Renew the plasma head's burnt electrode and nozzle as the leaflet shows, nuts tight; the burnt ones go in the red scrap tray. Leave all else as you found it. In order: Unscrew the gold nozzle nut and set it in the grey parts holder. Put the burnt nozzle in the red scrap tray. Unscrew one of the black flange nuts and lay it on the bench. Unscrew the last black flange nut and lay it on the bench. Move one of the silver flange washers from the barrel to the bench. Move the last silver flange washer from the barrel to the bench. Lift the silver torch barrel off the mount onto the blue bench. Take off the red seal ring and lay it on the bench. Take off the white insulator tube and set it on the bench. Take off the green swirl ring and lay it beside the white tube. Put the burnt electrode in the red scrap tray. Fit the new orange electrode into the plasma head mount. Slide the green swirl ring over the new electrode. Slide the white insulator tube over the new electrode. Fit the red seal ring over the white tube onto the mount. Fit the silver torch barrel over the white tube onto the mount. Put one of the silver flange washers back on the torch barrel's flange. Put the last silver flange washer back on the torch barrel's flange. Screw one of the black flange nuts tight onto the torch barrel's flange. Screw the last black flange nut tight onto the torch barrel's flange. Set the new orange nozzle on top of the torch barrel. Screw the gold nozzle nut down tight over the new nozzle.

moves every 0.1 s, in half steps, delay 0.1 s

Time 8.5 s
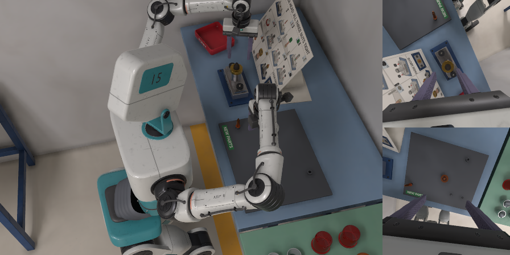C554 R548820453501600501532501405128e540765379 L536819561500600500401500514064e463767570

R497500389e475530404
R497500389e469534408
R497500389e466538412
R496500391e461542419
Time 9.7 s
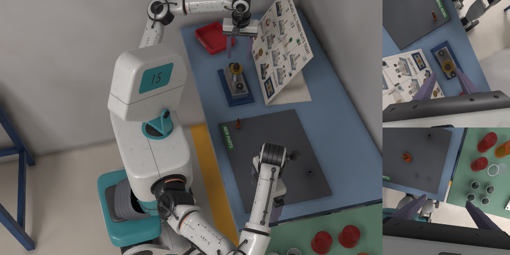C554 R547820403500600500532500405128e524783338 L536819561500600500401500514064e463767570

L493550496500488500500
L491566498499484502500
L491566498499484502500
L494554498500490500500e491514511
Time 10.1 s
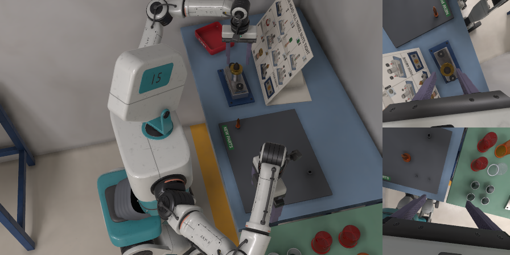C554 R547820403500600500532500405128e524783338 L535826560500600500400500508064e461770572

L498538499e495508506
L500518500e497504503
L500506500
hold
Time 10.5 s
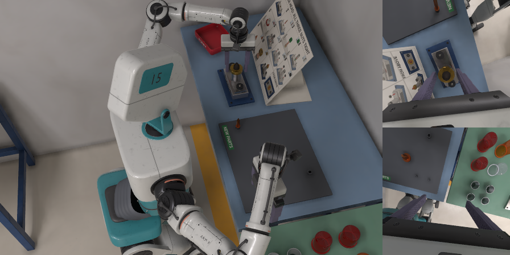C554 R547820403500600500532500405128e524783338 L534837560500600500400500502064e461773574

L500500500498500499460
L500500500500500500460
L500500500500500500460
L500500500500500500460
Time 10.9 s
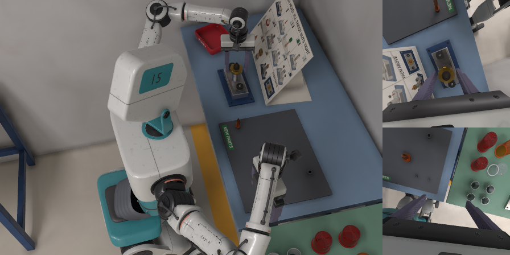C554 R547820403500600500532500405128e524783338 L534837560500600500400500502063e460773574

L500500500500492500490
L502500501500452500490e503506503
L502500501500410500490
L502500501500392500500
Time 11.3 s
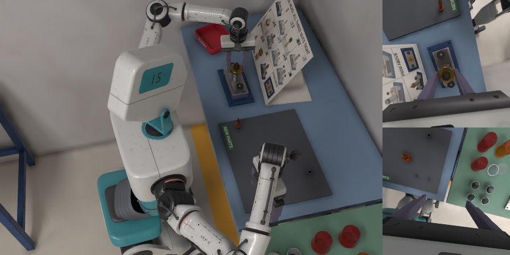C554 R547820403500600500532500405128e524783338 L534837560500600500401500487050e460773575

L500500500500388500500e500500500
L500500500500390500500
L500500500500390500500
L502500501500390500500e502504501
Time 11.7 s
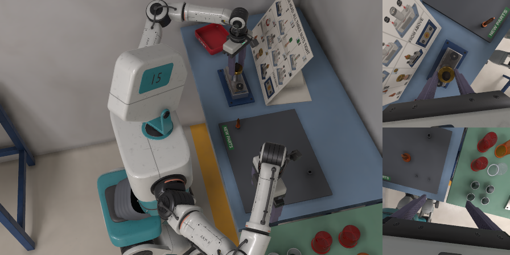C554 R547820403500600500532500405128e524783338 L534837560500600500442500418050e460773574

L502500501500390500500
L502500501500390500500
L502500501500390500500e502502501
L502500501500390500500
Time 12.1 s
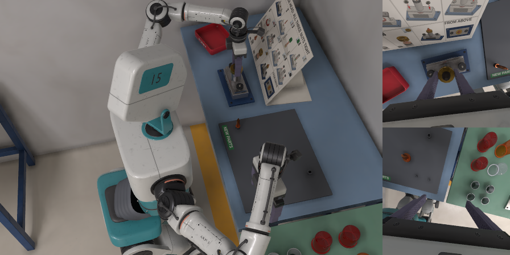C554 R547820403500600500532500405128e524783338 L534837560500600500522500402050e460773574

L502500501500390500500e502502501
L502500501500390500500
L502500501500390500500
L502500501500390500500e501500498
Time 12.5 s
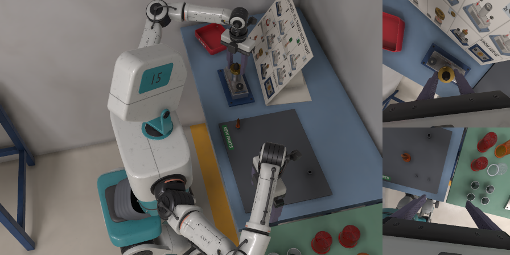C554 R547820403500600500532500405128e524783338 L534837560500600500581500442050e460773574

L502500501502390501500e503506503
L502500501502390501500
L502500501500392500500
L502500501500396500500e500502500
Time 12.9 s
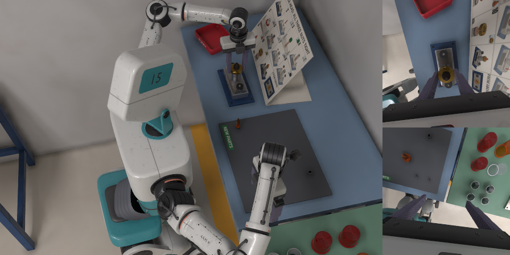C554 R547819403500600500532500405128e524783338 L534837560500600500598500521050e460773574

L502500501500406500514
L502500501500442500500
hold
hold
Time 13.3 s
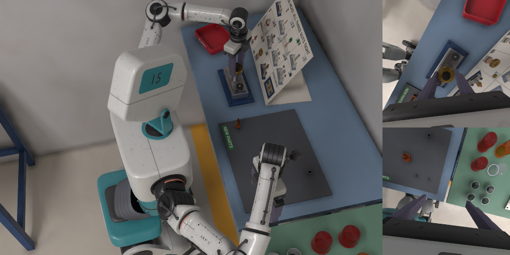C554 R547820403500600500532500405128e524783338 L534837560500600500557500582050e460773574

L500500500
hold
hold
hold
L500500500500546500500
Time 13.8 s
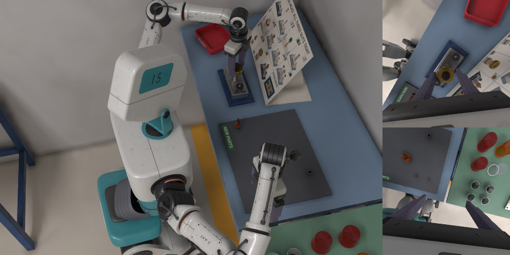C554 R547820403500600500532500405128e524783338 L534837560500600500557500582064e460773574

L500500500500592500500
L500500500500608500500
L498500499500610500500
L498500499500610500500e502508504
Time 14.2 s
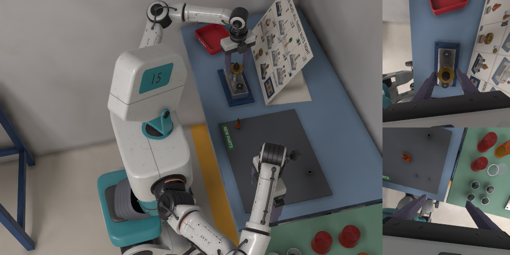C554 R547820403500600500532500405128e524783338 L534837560500600500595500531064e461775575

L500500500500610500500
L500500500500610500500
L500500500500610500500
L500500500500610500500
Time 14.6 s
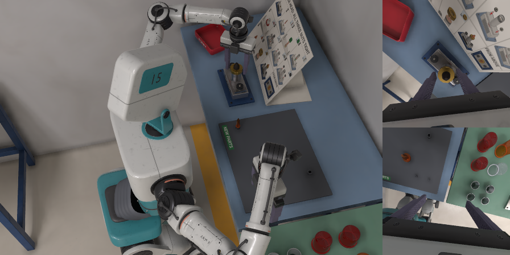C554 R547820403500600500532500405128e524783338 L534837560500600500587500450064e461778577

L500500500500610500500e500506503
L500500500500608500500
L500498500500608500500
L500500500500610500500
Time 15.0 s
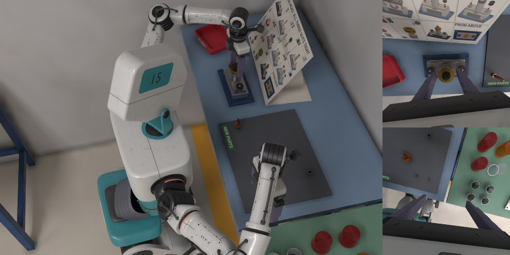C554 R547820403500600500532500405128e524783338 L534837560500600500522500402064e462780577

L500500500498610499500e500508503
L500500500500610500500
L500500500500610500500
L498500499500610500500
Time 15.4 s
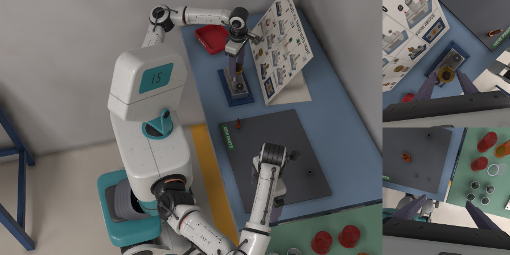C554 R547820403500600500532500405128e524783338 L534836560500600500442500419064e462782578

L500500500500608500500e502506501
L500500500500610500500
L500500500500610500500
L500500500500610500500
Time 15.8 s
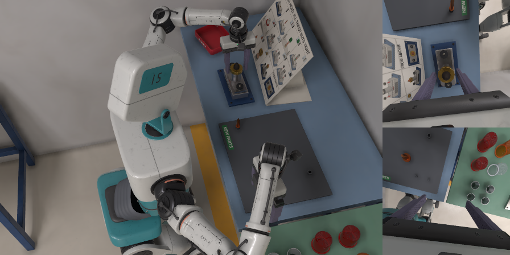C554 R547820403500600500532500405128e524783338 L534836560500600500402500478064e463785579

L500500500500610500500e504506501
L500500500500608500500
L500500500500606500500
L500500500500590500500e503502500
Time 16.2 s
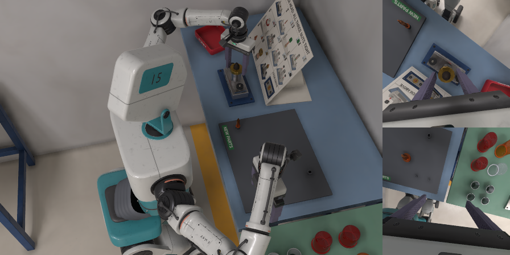C554 R547820403500600500532500405128e524783338 L534836560500600500424501565064e463787579

L500500500500566500460
L498500499500536500460
L500500500502512501460
L500500500
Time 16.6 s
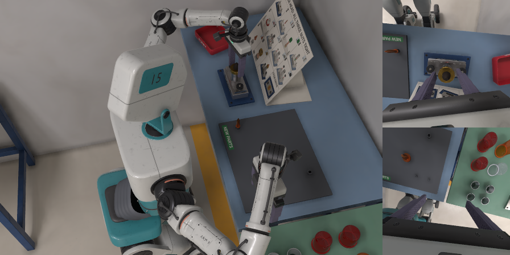C554 R547820403500600500532500405128e524783338 L534837560500600500457500590058e463787579

L500500500500500500460
L500500500500500500490
L500500500500492500490
L500500500500452500490
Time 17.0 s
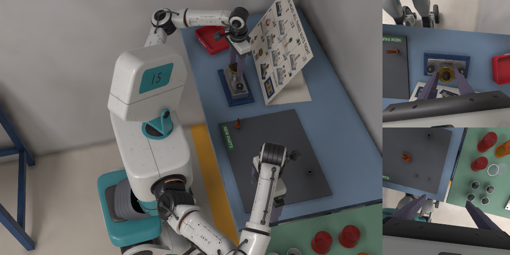C554 R547820403500600500532500405128e524783338 L534837560500600500457500590050e464787579

L500500500500412500500
L500500500500394500500e497490497
L500500500500390500500
L500500500500390500500
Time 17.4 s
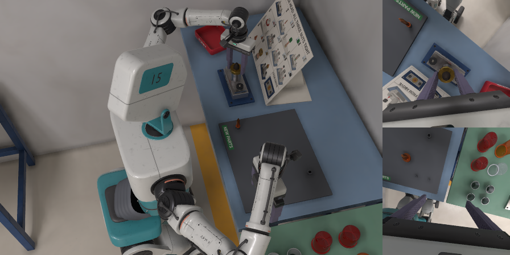C554 R547820403500600500532500405128e524783338 L534836560500600500411500546050e463786579

L500500500500390500500
L500500500500390500500e497486497
L500500500500390500500
L499500502500390500500
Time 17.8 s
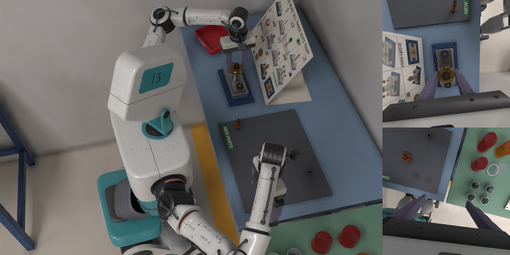C554 R547819403500600500532500405128e524783338 L534836560500600500407500464050e463784579

L497500500500390500500
L497500500500390500500e495488496
L498500499499392502500
L498500499499392502500
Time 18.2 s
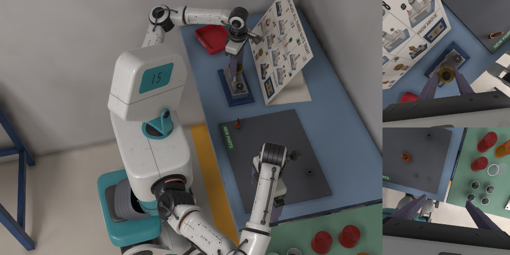C554 R547820403500600500532500405128e524783338 L534836560501600500454500411050e462782578

L498500499499390502500
L498500499499390502500e497486495
L498500499499390502500
L498500499500390500500
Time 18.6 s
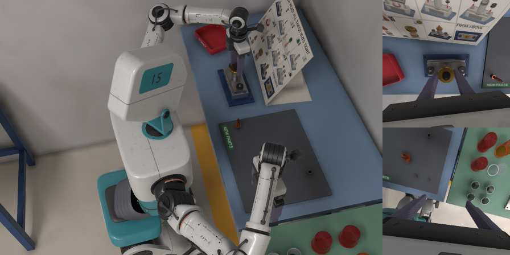C554 R547820403500600500532500405128e524783338 L534836560500600500544500410050e462780577

L497500497500390500500
L497500497500390500500e497484495
L498500499500390500500
L500500497500390500500
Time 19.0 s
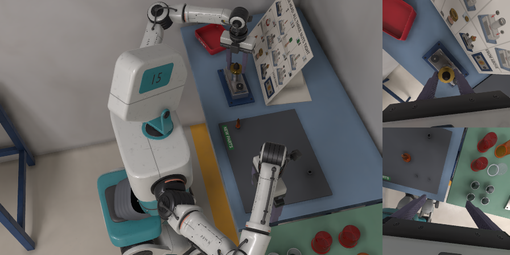C554 R547820403500600500532500405128e524783338 L534836560500600500596500473050e461778576

L500500497500390500500
L500500497498390499500e495484493
L500500497498396499500
L500500497500418500500
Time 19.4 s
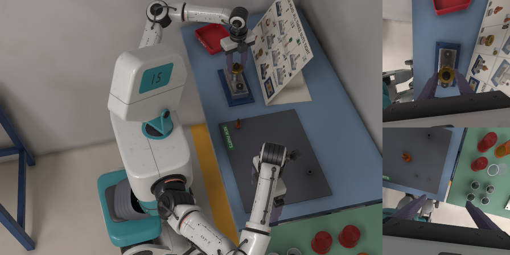C554 R547820403500600500532500405128e524783338 L534836560500600500585500553050e460775575

L500500497500446500514
L500500497500474500500
L500500497500492500500
hold
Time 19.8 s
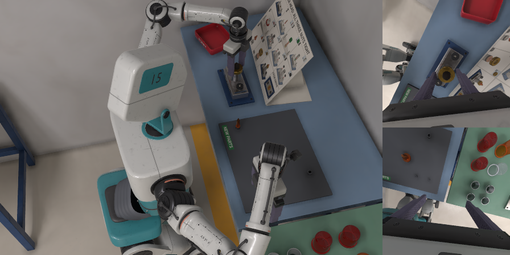C554 R547820403500600500532500405128e524783338 L534836560500600500562500578064e460773574

hold
hold
L500500500500546500500
L500500500500592500500
L500500500500610500500e503510505
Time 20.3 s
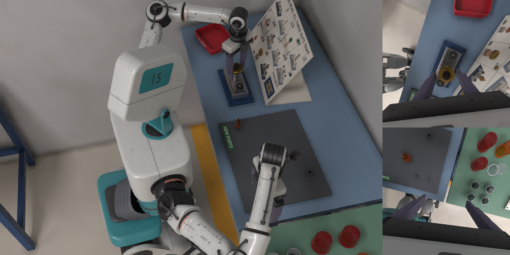C554 R547820403500600500532500405128e524783338 L534836560500600500579500562064e460774575

L502500501500610500500
L500500500500610500500
L500502500500610500500
L500500500500610500500e502510504
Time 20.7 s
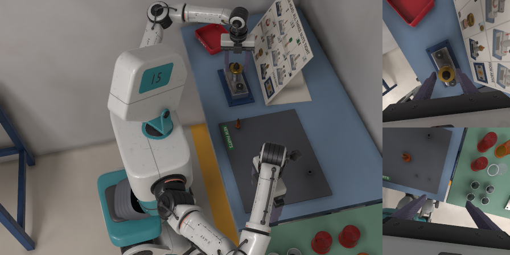C554 R547820403500600500532500405128e524783338 L534836560500600500600500493064e461777576

L500500500500610500500
L500500500500608500500
L500500500500608500500
L500500500500610500500e500508503
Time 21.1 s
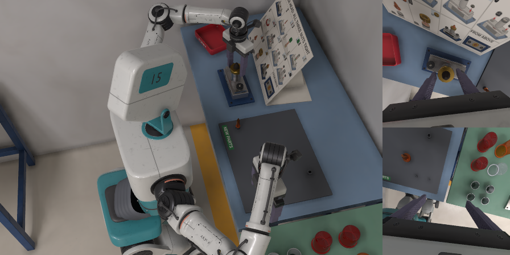C554 R547820403500600500532500405128e524783338 L534836560500600500554500416064e462779577

L500500500500610500500
L500500500498610499500
L500500503500610500500
L499500502500610500500e502506501
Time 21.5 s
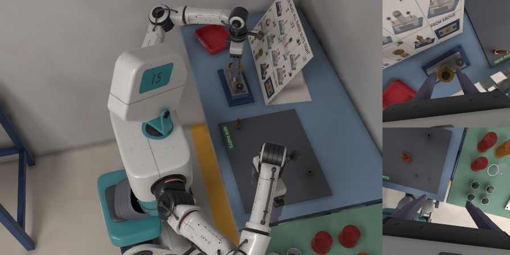C554 R547820403500600500532500405128e524783338 L534836560500600500474500404064e462782578

L501500498500610500500
L501500498500608500500
L500500500500608500500
L499500502500610500500e502504501
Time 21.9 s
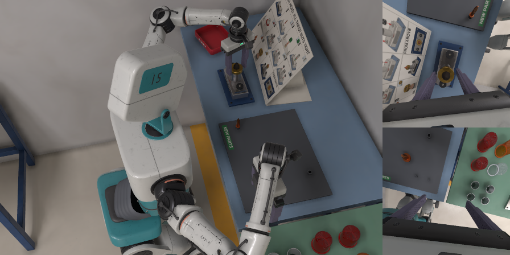C554 R547820403500600500532500405128e524783338 L534836560500600500416500446064e463784579

L500500500500610500500
L500500500500610500500
L500502500500610500500
L500500500500610500500e503502500
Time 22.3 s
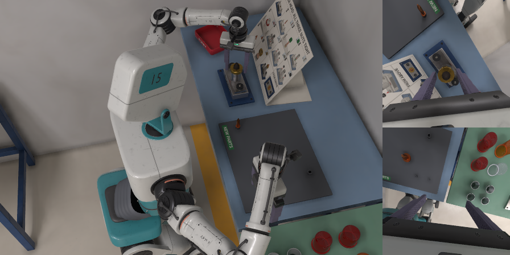C554 R547820403500600500532500405128e524783338 L534836560500600500403500526064e463786579

L500500500500606500500
L500500500500588500500
L500500500502566501460
L500500500500536500460
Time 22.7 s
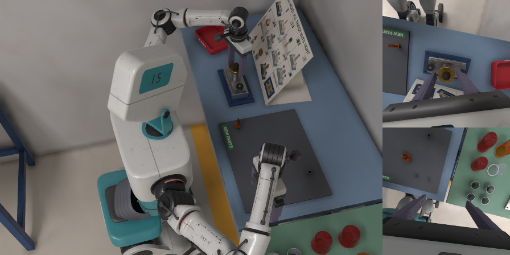C554 R547820403500600500532500405128e524783338 L534836560500600500453500588064e463787579

L500500500500512500460
hold
L500500500500500500490
L500500500500500500490
L500500500500492500490
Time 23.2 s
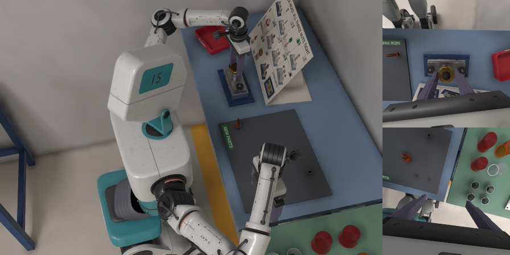C554 R547820403500600500532500405128e524783338 L534836560500600500463500593050e464788579

L500500500500454500500
L500500500500412500500
L500500500500394500500e497488497
L500500500500390500500
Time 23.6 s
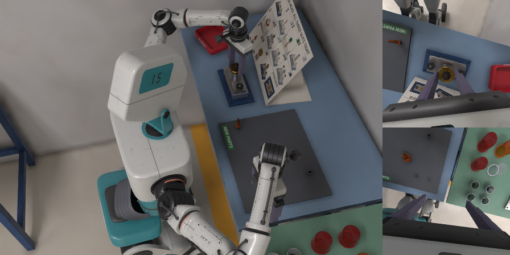C554 R547820403500600500532500405128e524783338 L534836560500600500434500575050e464788579

L500500500500390500500
L500500500500390500500
L500500500500390500500e498486496
L500500500499390502500
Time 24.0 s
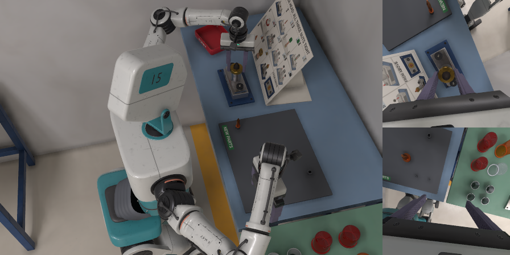C554 R547820403500600500532500405128e524783338 L534836560500600500401500512050e463786579

L499500502499390502500
L499500502499390502500
L499500502499390502500e498488496
L499500502499390502500
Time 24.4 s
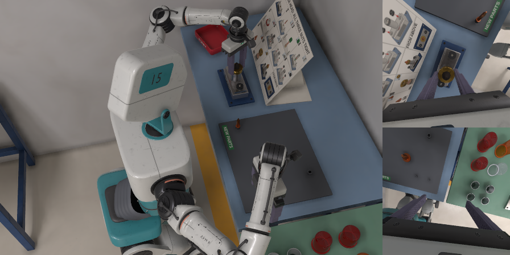C554 R547820403500600500532500405128e524783338 L534836560501600500432500427050e462784579

L498500499499390502500
L498500499499390502500
L498500499499390502500e497484495
L498500499499390502500
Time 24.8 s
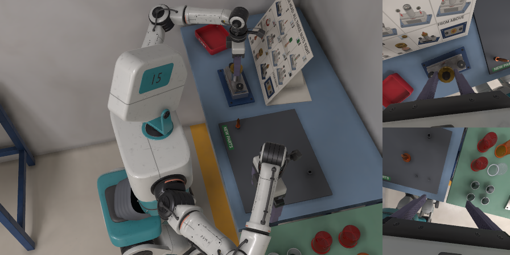C554 R547820403500600500532500405128e524783338 L534836560500600500508500400050e462781578

L498500499500390500500
L498500499500390500500
L498500499500390500500
L498500499500390500500e497486495
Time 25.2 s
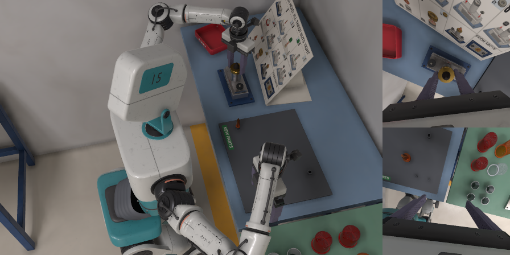C554 R547820403500600500532500405128e524783338 L534836560500600500579500439050e462779577

L498500499500392500500
L498500499500392500500
L498500499500390500500e495484493
L500500497500394500500
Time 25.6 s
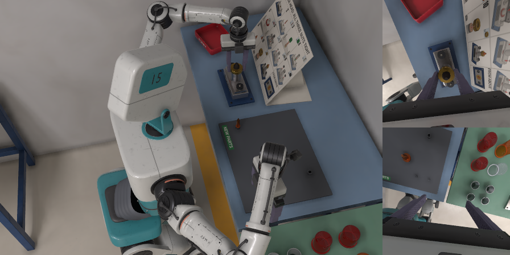C554 R547820403500600500532500405128e524783338 L534836560500600500598500517050e461776576

L501500498500412500500
L501500498500436500514
L501500498500464500500
hold
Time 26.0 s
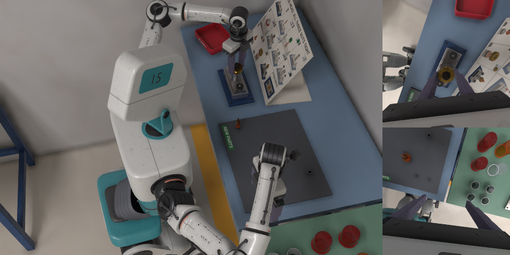C554 R547820403500600500532500405128e524783338 L534836560500600500567500574050e460773574

hold
hold
hold
L499500502
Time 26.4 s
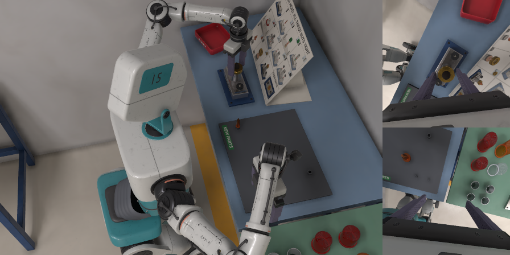C554 R547820403500600500532500405128e524783338 L534836560500600500563500578064e461773574

hold
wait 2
L500500500500546500500
L500500500500592500500
L500500500500608500500e501510506
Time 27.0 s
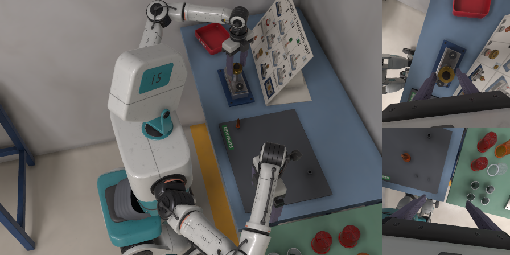C554 R547820403500600500532500405128e524783338 L534836560500600500580500561064e461774575

L500500500500610500500
L500500500500610500500
L500500500498610499500
L500500500498610499500e499510504
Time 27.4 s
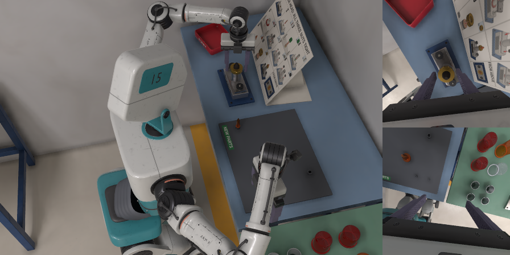C554 R547820403500600500532500405128e524783338 L534836560500600500598500482064e461777576

L500500500500610500500
L500500500500610500500
L500500500500610500500
L500500500500608500500e500508503
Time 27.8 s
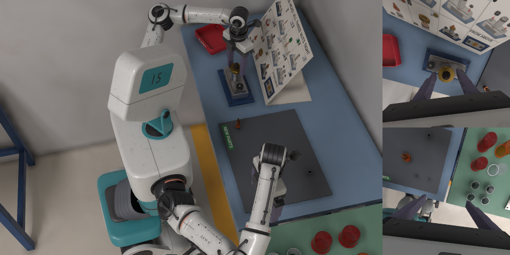C554 R547820403500600500532500405128e524783338 L534836560500600500561500421064e462780577

L500500500500608500500
L500500500500610500500
L500502500500610500500
L500500500498610499500e500506503
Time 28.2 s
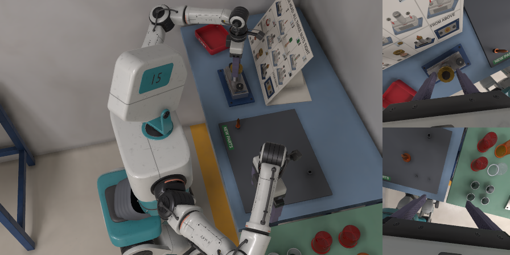C554 R547820403500600500532500405128e524783338 L534836560500600500472500404064e462782578

L500500500498610499500
L500500500500610500500
L500500500500610500500
L500500500500610500500e503502500
